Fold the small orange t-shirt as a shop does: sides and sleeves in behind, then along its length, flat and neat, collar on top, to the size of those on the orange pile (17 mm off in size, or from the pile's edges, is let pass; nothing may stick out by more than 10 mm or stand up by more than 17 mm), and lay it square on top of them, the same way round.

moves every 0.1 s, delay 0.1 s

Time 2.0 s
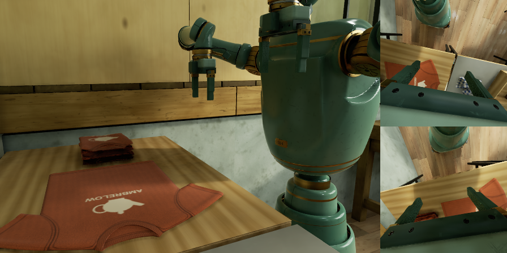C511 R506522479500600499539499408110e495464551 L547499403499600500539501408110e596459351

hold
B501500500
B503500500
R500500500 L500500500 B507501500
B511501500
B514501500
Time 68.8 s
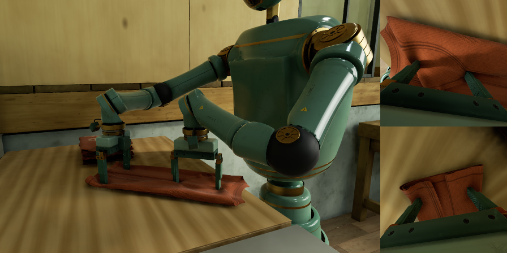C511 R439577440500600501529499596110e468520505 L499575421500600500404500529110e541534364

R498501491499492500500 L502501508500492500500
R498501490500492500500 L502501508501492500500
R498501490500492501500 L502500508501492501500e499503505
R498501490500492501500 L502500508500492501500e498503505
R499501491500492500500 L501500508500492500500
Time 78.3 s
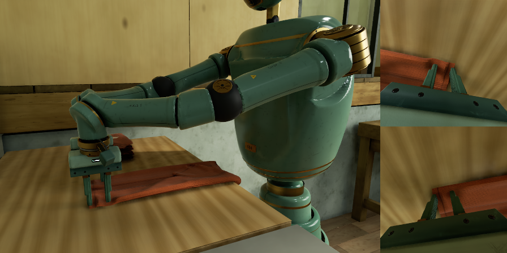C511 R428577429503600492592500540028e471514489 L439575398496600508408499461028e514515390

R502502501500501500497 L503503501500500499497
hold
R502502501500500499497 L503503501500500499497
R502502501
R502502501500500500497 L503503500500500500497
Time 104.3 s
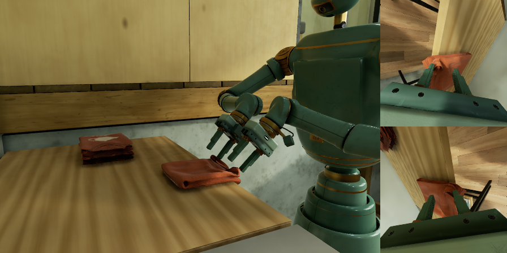C511 R515567466439570464565571528045e539531558 L528566435432571481435430472045e615542394

R506495502499500502500 L506495502499500502500
R507495503 L507495503499500503500
R508495504499500502500 L508495503
R509494504499500503500 L509495504499500502500
R510494504499500503500e501501502 L510494504499500502500
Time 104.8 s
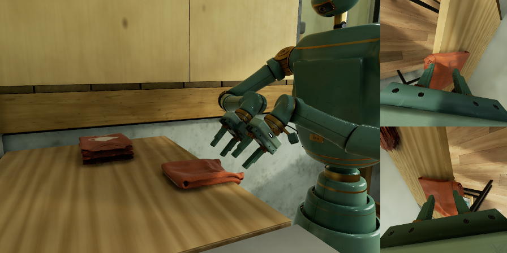C511 R518565467437568463563573527045e540532559 L531563437430568480437427473045e617543394

R511495505499500502500e501501502 L511495504498500503500
R511496505499500503500e502503503 L511495505499500503500
R512496505499500503500 L512496506499500503500
R513496505499500503500 L513495506499500503500
R514496506499501503500 L514495506498500503500
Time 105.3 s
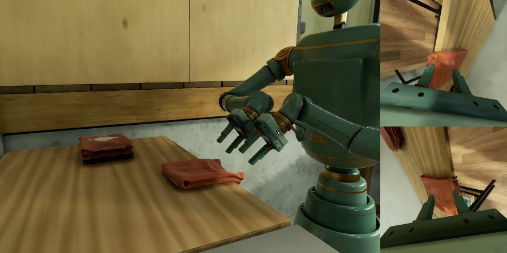C511 R525562470433564462559577525045e541534560 L537561439426564479441423475045e620546395

R513496506499500503500 L513496506499500503500
R509497504499500502500 L509498504
Le500499500
hold
hold
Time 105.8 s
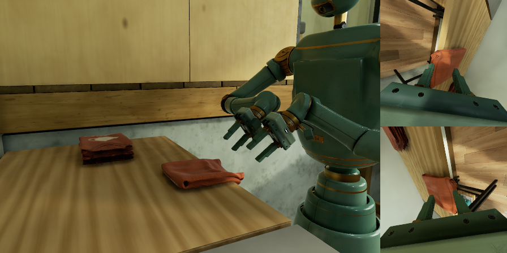C511 R529561472431561461556579524045e543536561 L542560441424561478443421476045e622547395

hold
hold
R502503500500502503540 L502502500499502504540
R504506500499504507500 L505506500499503507500
R506507500499505509500 L506508500499504509500
R505507500499505509500 L505507500499505509500
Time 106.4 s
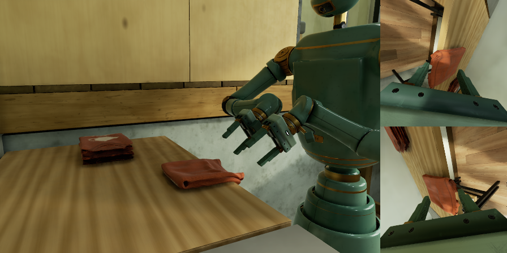C511 R530563472426556463552583522085e546540559 L543561441420556479448418478085e626546392

R504507500499505509500 L504507499499505509500
R503507499499506510500 L504507499499505509500
R503507499499506510500 L504507498499504509500
R502507499499505509500 L503507498499504509500
R502508499499505509500 L502507498499505509500
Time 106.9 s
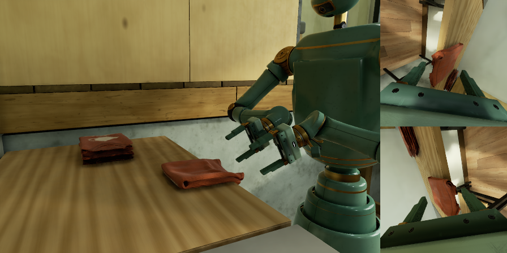C511 R532567472414542470539591516085e552546555 L545565440410542485461410484085e632543386

R501507498499505509500 L501507498499505509500
R501507498499505508500e507506489 L501507497498504508500
R500507498498505508500 L500507497498504508500
R499507497498505508500 L499506497498504508500
R498507497498505508500 L499507496497504508500
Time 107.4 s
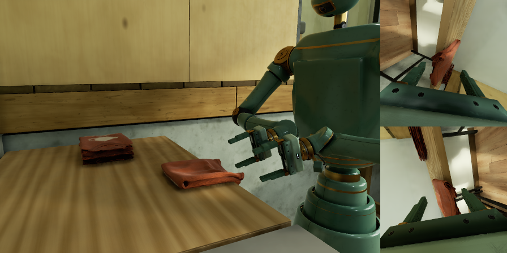C511 R532571471407528478526596511085e556550549 L545569439404527491474404489085e636541383

R498507496498504507500 L498507496497504508500
R497507496498504507500 L497507496498504508500
R496507496497505508500 L495506495498504508500e498496497
R496507496497505508500 L495507494498504508500
R495506495498504508500 L494506494497504508500
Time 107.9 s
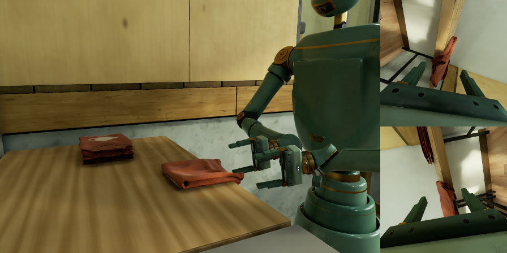C511 R530574468402513485513599505085e561553543 L543573436401513497488401495085e636540382

R495505495498504507500 L495507495497504507500
R497503497 L497504497
R499501499499501501500 L499501499500501501500
hold
R501500500500500500500
